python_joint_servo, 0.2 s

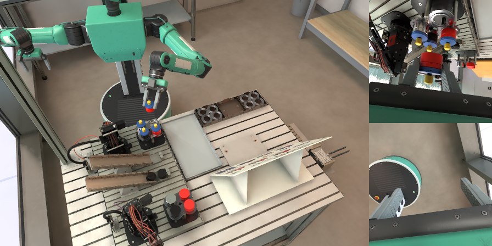R joints 107 98 -73 134 -67 116 -139, 295 -449 922, -1 -1 -100, 0 -100 1, 110. L joints 77 31 -44 94 -123 83 23, 745 151 1008, 70 -33 -64, 43 90 0, 39. Torso joints 414. Base. Camera 1591 197 1926, -62 8 -78, 14 99 -1
right.servo_j([1.870, 1.717, -1.281, 2.343, -1.169, 2.022, -2.431])
right.gripper.move(0.110)
left.servo_j([1.351, 0.547, -0.774, 1.647, -2.149, 1.449, 0.393])
left.gripper.move(0.039)
torso.move(0.414)
base.move(0.000, 0.000, 0.000)

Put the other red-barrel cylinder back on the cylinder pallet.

right.servo_j([1.870, 1.718, -1.281, 2.343, -1.168, 2.023, -2.432])
left.servo_j([1.332, 0.545, -0.780, 1.632, -2.167, 1.414, 0.380])
left.gripper.move(0.028)
